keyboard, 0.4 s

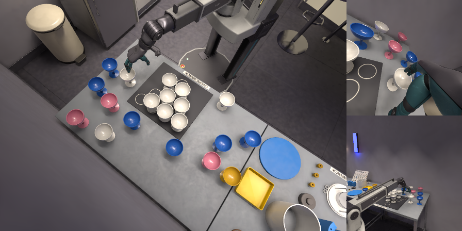R -152 830 586, 1 100 1, -92 1 -39, 93, tips 14 -10 122, 24 104 119, 6 105 123, -9 32 78, -18 32 70. Base. Camera 981, 5 94 34, 100 -5 0

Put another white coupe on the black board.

> a56 f20 s10 x1
